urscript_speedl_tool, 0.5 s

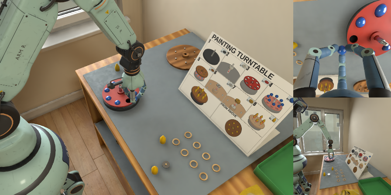R -59 751 642, 1 100 -1, 3 1 100, 19, tips 0 -18 147, 15 9 147, -15 9 146. Base. Camera 844, -1 76 65, 100 1 0

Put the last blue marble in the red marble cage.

speedl(in_tool([0.048, 0.041, 0.056, 0.00, 0.00, 0.00]), a=5)
rq_move(248)
set_thumb([0.000, 0.000, 0.000])
set_index([0.001, 0.000, 0.000])
set_middle([0.001, 0.000, 0.000])
set_base([0.000, 0.000, 0.000])
